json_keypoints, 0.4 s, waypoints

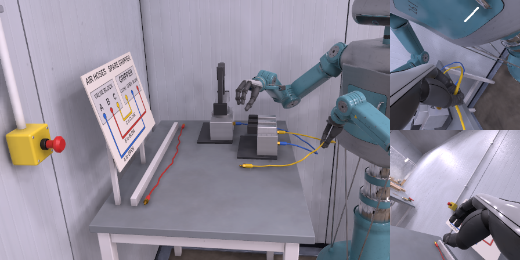R 563 -128 1119, 55 51 -65, 62 27 74, 26, tips 15 26 125, 21 67 126, 4 67 125. L 314 33 978, 30 -17 -94, 51 86 0, 0, tips 14 -42 125, 22 -48 125, 6 -48 126. Base. Camera 1096 1048 1520, -26 -90 -36, -95 29 -5
{"right": {"points": [496.1, -189.3, 1197.9, 548.2, -133.8, 1102.3, 577.0, -121.4, 1136.4], "thumb": [14.7, 25.9, 124.6], "index": [21.1, 67.1, 125.6], "middle": [4.1, 67.3, 125.4]}, "left": {"points": [278.2, 53.7, 1090.1, 319.6, 41.4, 977.6, 309.4, 24.1, 977.6], "thumb": [13.9, -42.3, 125.2], "index": [21.9, -47.6, 124.8], "middle": [5.7, -48.4, 125.9]}, "base": [0.0, 0.0, 0.000]}

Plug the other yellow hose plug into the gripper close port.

{"right": {"points": [514.0, -136.8, 1159.9, 554.2, -105.6, 1048.7, 579.3, -77.3, 1075.4], "thumb": [14.8, 25.9, 124.6]}, "left": {"points": [274.9, 56.8, 1079.0, 318.9, 42.6, 967.8, 308.6, 25.5, 967.7], "thumb": [17.5, -66.1, 115.5], "index": [19.0, -33.3, 117.9], "middle": [5.1, -39.5, 120.9]}, "base": [0.1, 0.0, 0.000]}
